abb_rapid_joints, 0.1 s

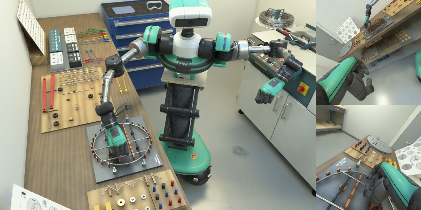R joints 89 32 -84 49 112 -49 -24, 703 -168 54, -2 24 -97, 83 54 11, 4, tips 18 33 106, 18 61 108, 7 44 73, -10 41 66, -22 39 59. L joints 89 106 -67 110 122 -75 -42, 371 421 194, 1 0 -100, -68 73 -1, 5, tips 18 -32 106, 18 -61 108, 6 -44 74, -10 -41 66, -22 -39 59. Torso joints 249. Base. Camera 1446 130 965, -76 -16 -63, -22 98 1
T_ROB_R: MoveAbsJ [88.7,31.6,-84.4,48.6,111.8,-49.0,-24.0], vmax, fine, tool0;
T_ROB_R: g_MoveTo 4.0;
T_ROB_R: Set_thumb [17.6,33.2,106.0];
T_ROB_R: Set_index [18.0,61.0,108.1];
T_ROB_R: Set_middle [6.7,43.5,73.4];
T_ROB_R: Set_ring [-9.8,40.8,65.7];
T_ROB_R: Set_little [-21.8,39.4,58.9];
T_ROB_L: MoveAbsJ [88.7,106.4,-66.6,110.4,122.5,-75.3,-42.1], vmax, fine, tool0;
T_ROB_L: g_MoveTo 5.1;
T_ROB_L: Set_thumb [17.8,-32.4,106.0];
T_ROB_L: Set_index [18.2,-61.4,108.3];
T_ROB_L: Set_middle [6.4,-43.6,74.0];
T_ROB_L: Set_ring [-9.5,-40.5,65.6];
T_ROB_L: Set_little [-21.5,-39.4,59.2];
Set_torso [248.9];
Set_base [0.0,0.0,0.0];

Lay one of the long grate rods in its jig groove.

T_ROB_R: MoveAbsJ [93.1,39.5,-88.0,59.4,111.4,-49.7,-19.0], vmax, fine, tool0;
T_ROB_R: g_MoveTo 3.9;
T_ROB_R: Set_thumb [17.7,32.8,106.1];
T_ROB_R: Set_index [18.0,60.4,108.0];
T_ROB_R: Set_little [-21.5,39.5,58.4];
T_ROB_L: MoveAbsJ [88.6,106.5,-66.7,110.6,122.4,-75.2,-42.0], vmax, fine, tool0;
T_ROB_L: g_MoveTo 5.5;
T_ROB_L: Set_thumb [17.9,-31.7,106.5];
T_ROB_L: Set_index [18.2,-60.6,108.3];
T_ROB_L: Set_middle [6.4,-43.5,74.1];
T_ROB_L: Set_ring [-9.6,-40.2,65.3];
T_ROB_L: Set_little [-21.1,-39.7,58.4];
Set_torso [249.9];
